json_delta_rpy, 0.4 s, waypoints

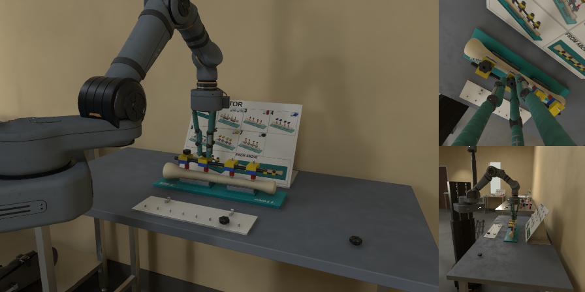R 533 271 978, 0 0 -100, 88 47 0, 25. Base. Camera 109 -679 1273, 43 87 -26, 90 -44 2

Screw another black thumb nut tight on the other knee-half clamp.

{"arm": {"position": {"x": 0.4, "y": -0.6, "z": -0.3}, "rotation": {"roll": 0.3, "pitch": 0.0, "yaw": -43.8}, "grip": 0.12}, "base": {"forward": 0.3, "left": 0.0, "turn_left": 0.0}}
